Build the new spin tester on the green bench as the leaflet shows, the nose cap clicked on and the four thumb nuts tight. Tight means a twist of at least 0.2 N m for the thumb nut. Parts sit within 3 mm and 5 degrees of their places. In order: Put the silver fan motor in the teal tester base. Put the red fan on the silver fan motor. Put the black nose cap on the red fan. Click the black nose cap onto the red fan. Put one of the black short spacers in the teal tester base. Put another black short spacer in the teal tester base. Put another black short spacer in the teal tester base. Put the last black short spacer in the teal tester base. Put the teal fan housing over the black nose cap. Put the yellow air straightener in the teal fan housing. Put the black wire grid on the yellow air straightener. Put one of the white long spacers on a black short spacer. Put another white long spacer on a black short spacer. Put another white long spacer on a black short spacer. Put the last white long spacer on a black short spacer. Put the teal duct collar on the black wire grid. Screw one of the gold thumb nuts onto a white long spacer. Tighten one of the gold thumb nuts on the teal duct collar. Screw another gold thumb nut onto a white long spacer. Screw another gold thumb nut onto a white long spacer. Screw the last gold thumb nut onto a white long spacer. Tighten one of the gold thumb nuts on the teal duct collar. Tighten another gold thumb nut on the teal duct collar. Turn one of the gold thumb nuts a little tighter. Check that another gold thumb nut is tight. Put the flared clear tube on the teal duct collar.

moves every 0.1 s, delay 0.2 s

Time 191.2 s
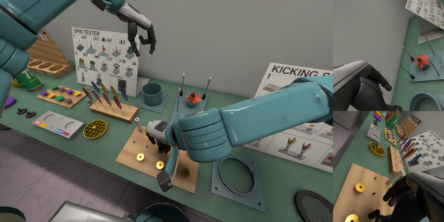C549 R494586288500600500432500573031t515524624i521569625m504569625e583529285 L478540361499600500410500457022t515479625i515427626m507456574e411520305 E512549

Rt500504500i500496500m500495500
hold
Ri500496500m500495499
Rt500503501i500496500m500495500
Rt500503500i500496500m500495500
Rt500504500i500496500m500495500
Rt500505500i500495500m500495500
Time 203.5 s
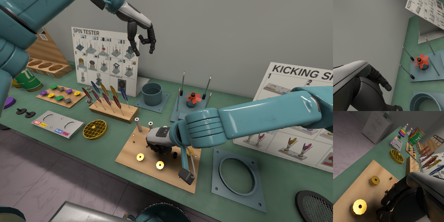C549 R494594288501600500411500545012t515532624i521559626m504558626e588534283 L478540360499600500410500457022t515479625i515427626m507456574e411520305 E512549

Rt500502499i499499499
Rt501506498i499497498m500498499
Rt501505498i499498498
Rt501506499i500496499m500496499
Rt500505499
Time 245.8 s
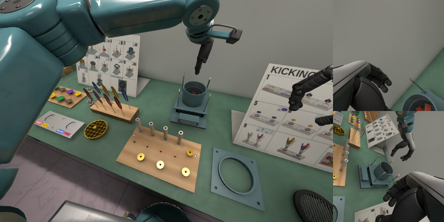C549 R575542288500600500451500587030t515525624i521569625m504569625e633524220 L531547349504599512456513411055t515491625i521417625m505424625e446513309 E512549

Lt500495500i500505500m499505500
Lt500495500i500505500m500505500
Lt500495500i500505500m500505500
Lt500495500i500505500m500505500
Lt500495500i500505500m500505500
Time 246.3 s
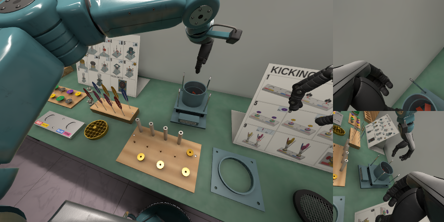C549 R575542288500600500451500587030t515525624i521569625m504569625e633524220 L531547349504599512456513411040t515484625i521425625m504432625e446513309 E512549

Lt500495500i500505500m500505500
Lt500495500i500505500m500505500
Lt500494500i500505500m500505500
Lt500494500i500505500m500505500
Lt500494500i501506500m500505500
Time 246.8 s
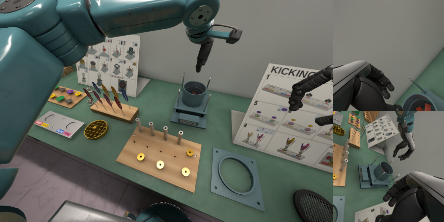C549 R575542288500600500451500587030t515525624i521569625m504569625e633524220 L531547349504599512456513411025t516477625i521433626m504440625e446513309 E512549

Lt500494500i501506500m500506500
Lt499494500i500506500m500506500
Lt499494500i500506500
Lt500494500i500506500
Lt500494500i500506500
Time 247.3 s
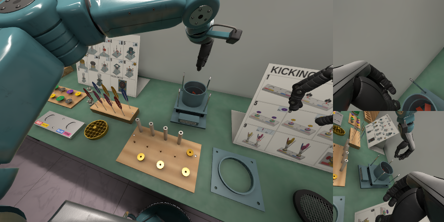C549 R575542288500600500451500587030t515525624i521569625m504569625e633524220 L531547349504599512456513411007t515468625i521442626m504449626e446513309 E512549

Li500503500
Lt499506502i500490503m500493502
Lt499525503i501470503m500482504
Lt501535501i500457499m500463503
Lt501538497i499460495m500457499
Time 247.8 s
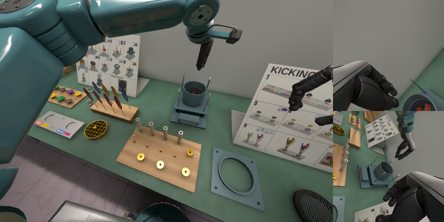C549 R575542288500600500451500587030t515525624i521569625m504569625e633524220 L531547349504599512456513411002t515463625i521444627m504448626e446513309 E512549

Lt501529495
Lt500517496i500486496
Li500492498m500490498
hold
hold
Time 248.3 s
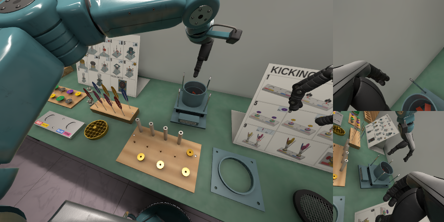C549 R575542288500600500451500587030t515525624i521569625m504569625e633524220 L531547349504599512456513411096t515511623i521399626m504399627e446513309 E512549

L493500497499502500500t500493501i500504501m500502499
L484499494499504501500t500487501i500511501m500508499
L473499492499506501500t500484501i500515501m500511500
L466499489499508501500t500487500i500511500m500512500e461501499
L459500486499510501500t500487500i500511500m500512500
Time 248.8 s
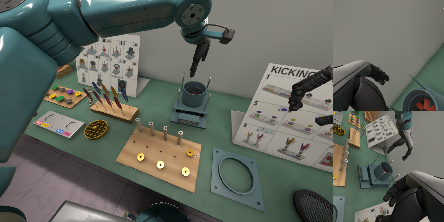C549 R575542288500600500451500587030t515525624i521569625m504569625e633524220 L526547347504599512453512413086t515502624i521404626m504400625e442513309 E512549

L453500484499511501500t500486500i500511500m500512500
L449500484498512501500t500486500i500511500m500512500e445507488
L448499483498512502500t500489500i500511500m500512500
L448499483498513502500t500493500i500511500m500512500
L448499483498513502500t500499500i500506500m500505500
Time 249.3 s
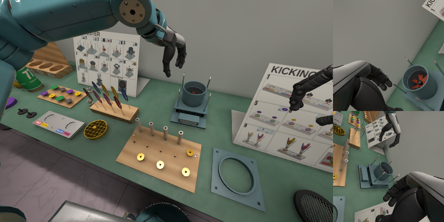C549 R575541287500600500451500587030t515525624i521569625m504569625e633524220 L503546339505599509437510423046t515481624i521422626m504419625e417515306 E512549

L448500483498512502500t500498500i500504500m500505500e453510472
L448501483498512502500i500503499m500501499
L448503483497512502500t500493499i500506499m500503499
L448505484497512502500t500499500i500501500m500501500
L449507484498512502500t500495499i500503500m500503500
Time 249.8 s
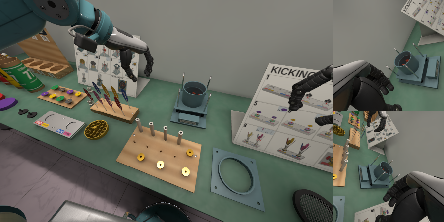C549 R575542288500600500451500587030t515525624i521569625m504569625e633524221 L476547330503600507421507439031t515476624i521432625m504429625e391521292 E512549

L450509484498512501500t500502500i500497500m500501500
L451511484498512501500
L451512484498512502500
L452513484498512502500
L454514485498511502500
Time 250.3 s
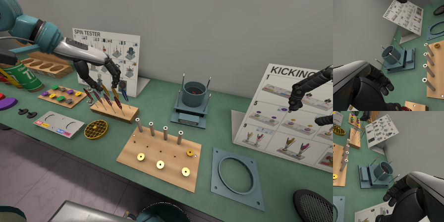C549 R575542288500600500451500587030t515525624i521569625m504569625e633524220 L449552321502600503410504457028t515475624i521432625m504431625e374529272 E512549

L459518486498510501500
L466521488499508501500
L475522492499506501500
L483523495499504501500
L489525498499502501500
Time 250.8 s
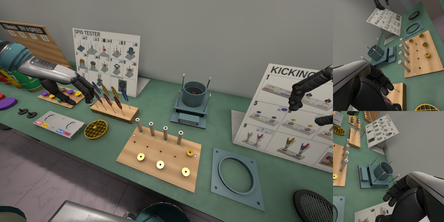C549 R575542288500600500451500587030t515525624i521569625m504569625e633524220 L428561313501600501404501474029t515475624i521431625m504431625e367533254 E512549

L492527499500501501500
L495531499500501501500e498505494
L498533499
L500532500
L500530499
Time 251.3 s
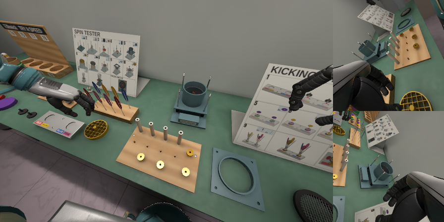C549 R575541288500600500451500587030t515525624i521569625m504569625e633524220 L423575312500600500403500477029t515475624i521431625m504431625e366534248 E512549

L500524499
L500517500
L500509500
hold
hold
